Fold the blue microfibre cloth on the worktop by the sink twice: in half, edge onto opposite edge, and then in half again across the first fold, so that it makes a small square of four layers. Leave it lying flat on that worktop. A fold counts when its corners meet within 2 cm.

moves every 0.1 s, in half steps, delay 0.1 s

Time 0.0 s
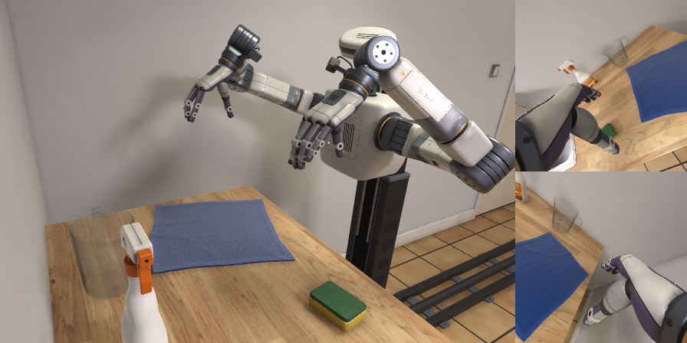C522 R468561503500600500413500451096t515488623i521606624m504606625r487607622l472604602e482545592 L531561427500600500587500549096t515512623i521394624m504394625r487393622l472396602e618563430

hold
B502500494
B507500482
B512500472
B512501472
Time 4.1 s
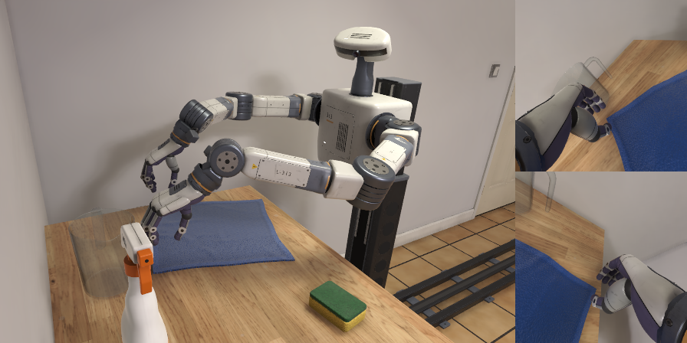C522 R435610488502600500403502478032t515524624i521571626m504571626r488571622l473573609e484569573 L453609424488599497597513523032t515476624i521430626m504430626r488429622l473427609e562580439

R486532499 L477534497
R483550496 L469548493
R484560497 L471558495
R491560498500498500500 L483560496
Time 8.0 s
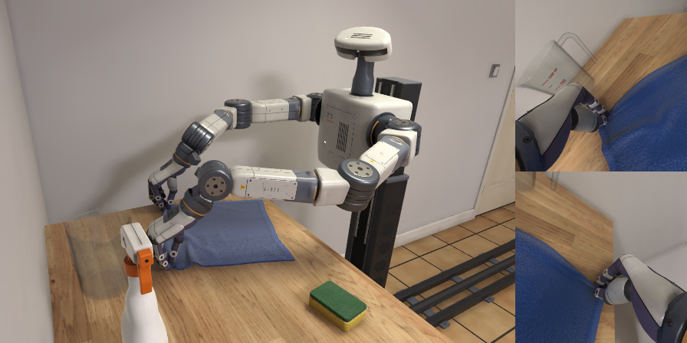C522 R436625489502600500403502477000t515537625i521553626m504552626r487547622l472549610e483575575 L453624424501600500597499523000t515459625i520450626m504447626r488453622l473451610e556583444

R535432508498500512500t502522492e489470530 L533438506497500510500t502482493
R560422512497500520500e486466540 L557426509495498519500
R578422514496500525500 L574428513496498525500
R589436517494500526500 L586440515494500526500
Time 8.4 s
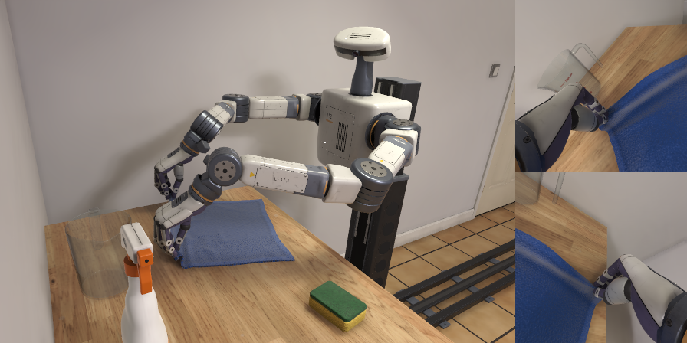C522 R443612490493600498403492477000t515538625i521553626m504552626r487547622l472549610e480569581 L460613426493600498597507523000t515458625i520450625m504447626r488453622l473451610e570581435

R590448519496500525500 L587452516496500525500
R581464517497500520500 L577466513497500520500
R566476514497500516500 L562478512497500516500
R539490509 L536490506
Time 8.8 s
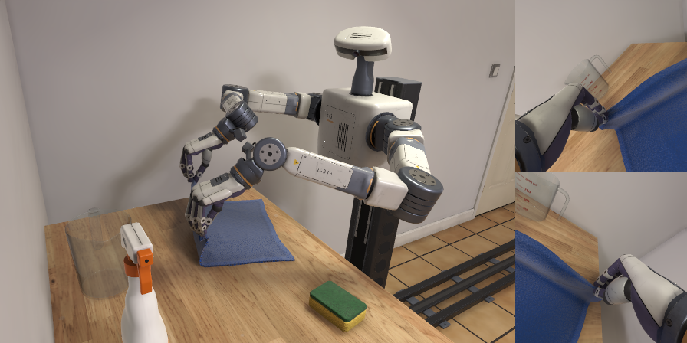C522 R460602494476597494406475477000t515538625i521553626m504552626r487547622l472549610e479563585 L476603429476597494594525523000t515458625i520450625m504447626r488453622l473451610e590582428

L514498501500500503500
hold
hold
hold
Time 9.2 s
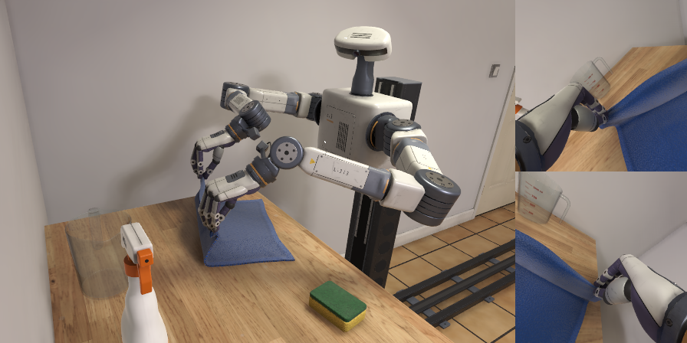C522 R462602494475597494406474478000t515538625i521553626m504552626r487547622l472549610e480563585 L478603429475597494594526523000t515458625i520450625m504447626r488453622l473451610e593582428

hold
R525500504498500506500 L522500505499500507500
R550502512496500515500 L545502508496500515500
R581500517495498522500e508482486 L575502512495500522500
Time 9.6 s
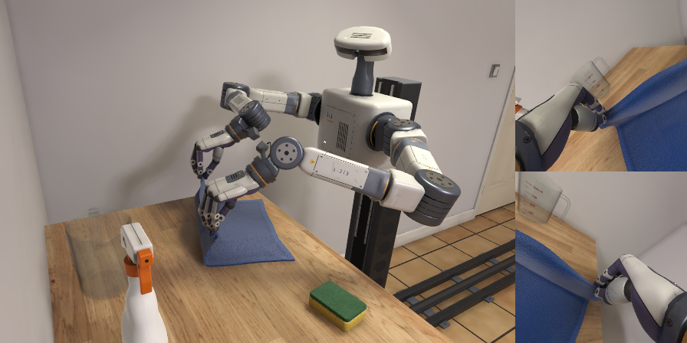C522 R464602495473596493407472478000t515538625i521553626m504552626r487547622l472549610e480562585 L480603430472596494593528523000t515458625i520450625m504447626r488453622l473451610e598583427

R600500519494498526500e519452477 L593500515494500526500
R609506521495500529500e534428458 L603506519495498529500
R605516523495500529500e548420444 L602516520493498528500
R596540521496500525500e544466433 L593538518496500525500
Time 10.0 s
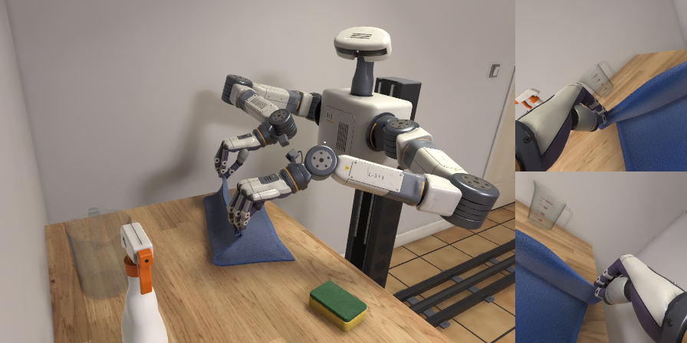C522 R483602499456589489414454479000t515538625i521553626m504552626r487547622l472549610e485551578 L497604433456589489586545522000t515458625i520450625m504447626r488453622l473451610e623582428

R583562518497500520500e525536433 L580558515497500520500
R562578512498500512500e509580443 L558572514497500513500
R542578508499500507500e513562452 L538574510498502509500
R522564505 L519560505
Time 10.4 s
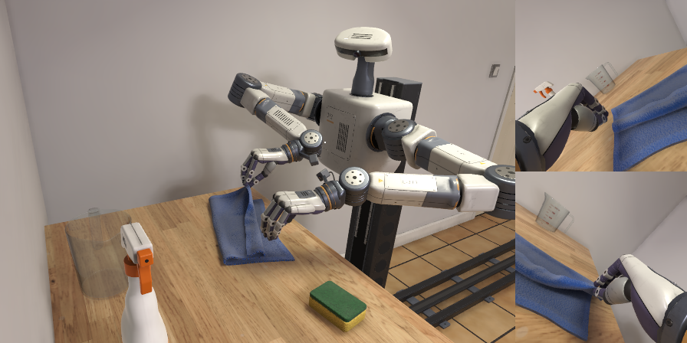C522 R498614502445583486420444480000t515538625i521553626m504552626r487547622l472549610e489559567 L511614436445582486580557520000t513457624i520450625m504450625r488453622l473451610e638578432

R510546503l500501500 L512544502t503492497i500504498m500502499r500496500l499495500
R504526501t501513495i500492497m500498498r500504500l499505500 L504522501t502497499i501499500m500498500r500492500l498493500
Rt501500498i500503499m500506499r499514501l499511500 L500508500t502507500i501495500m499491501r500490500l499489500
Rt500491499i500509499m500512499r500516500l500518501 Lt501514500i500488500m500489500r500489500l500488500
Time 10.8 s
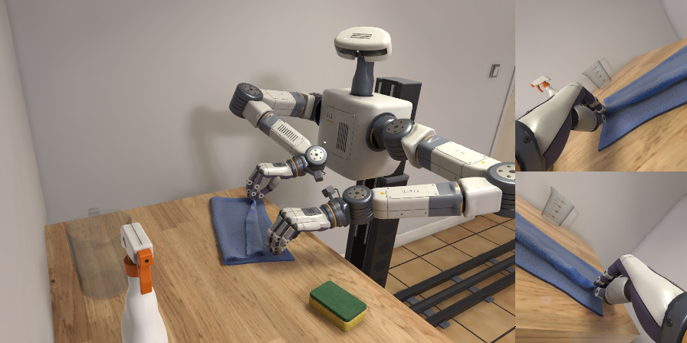C522 R500622502444582486421443480000t515538625i521553626m504553626r487549622l472551609e491562564 L513622436444582487579558520000t514457624i521448626m504448625r488448622l472446609e638578432

Rt500490500i500512499m500512500r501510499l501513500 Li500487501m500488500r500492499l501489500
Rt500489500i500512499r501507499 Li500490500r500491500l501492500
Rt500496500i500506500m500503500l501503499 L500500500t500504500
Ri500501500 Ll500498500
